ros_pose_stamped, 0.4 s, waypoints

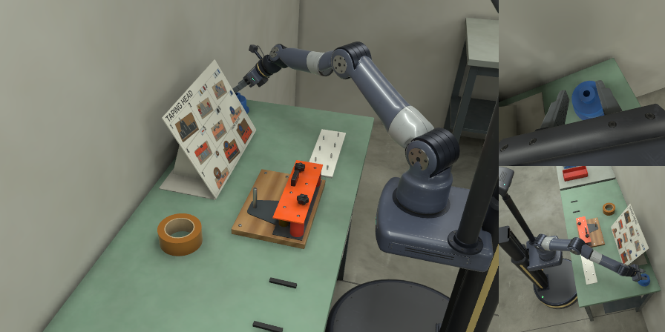R 758 -396 108, 74 -6 -66, -9 -100 -1, 46. Base. Camera 178 1280 997, 25 -78 -58, -95 -30 -1
pose: {position: {x: 0.7575, y: -0.3960, z: 0.1082}, orientation: {x: 0.911, y: -0.045, z: 0.409, w: 0.014}}
gripper: {position: 0.0457}
base: {forward: 0.0000, left: 0.0000, turn_left: 0.000}

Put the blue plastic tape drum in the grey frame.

pose: {position: {x: 0.7667, y: -0.3998, z: 0.0698}, orientation: {x: 0.910, y: -0.047, z: 0.412, w: 0.018}}
base: {forward: 0.0000, left: -0.0001, turn_left: 0.000}
